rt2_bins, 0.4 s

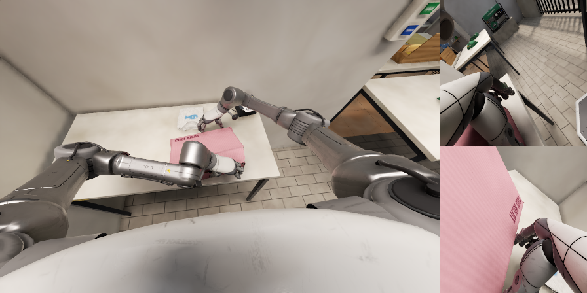R 626 -29 66, 0 0 -100, -2 100 0, 103, tips 9 -10 133, 24 106 136, 6 112 135, -12 113 132. L 337 -60 105, 4 0 -100, 5 100 0, 104, tips 9 10 133, 25 -111 135, 7 -112 136, -11 -113 131. Base. Camera 123 -9 723, 51 -7 -86, -13 -99 0

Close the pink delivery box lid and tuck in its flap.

0 128 127 132 112 127 126 4 128 128 128 128 126 129 128 128 128 128 128 128 128 128 128 128 128 128 1 128 128 128 128 128 128 128 128 128 128 128 128 128 128 128
